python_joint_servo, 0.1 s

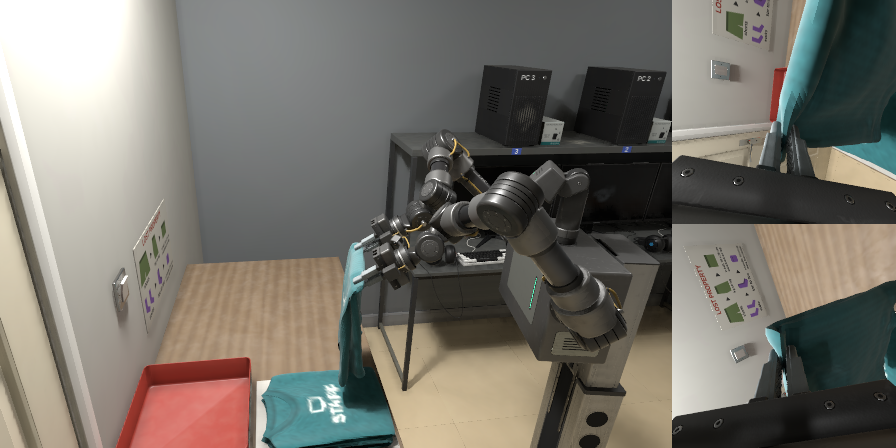R joints 135 12 -114 117 -71 -21 104, 600 -98 426, 83 1 -56, -56 0 -83, 8. L joints 142 8 -125 118 -59 -20 -74, 601 105 426, 83 0 -55, -55 0 -83, 8. Torso joints 752. Base. Camera 626 1129 1025, 4 -92 -39, -100 -5 2
right.servo_j([2.352, 0.202, -1.982, 2.039, -1.235, -0.374, 1.813])
right.gripper.move(0.008)
left.servo_j([2.482, 0.133, -2.184, 2.058, -1.038, -0.342, -1.287])
left.gripper.move(0.008)
torso.move(0.752)
base.move(0.000, 0.000, 0.000)

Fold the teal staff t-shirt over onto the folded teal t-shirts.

right.servo_j([2.353, 0.205, -1.983, 2.042, -1.235, -0.375, 1.812])
right.gripper.move(0.005)
left.servo_j([2.483, 0.130, -2.183, 2.057, -1.041, -0.340, -1.283])
left.gripper.move(0.006)
base.move(-0.013, -0.001, 0.088)
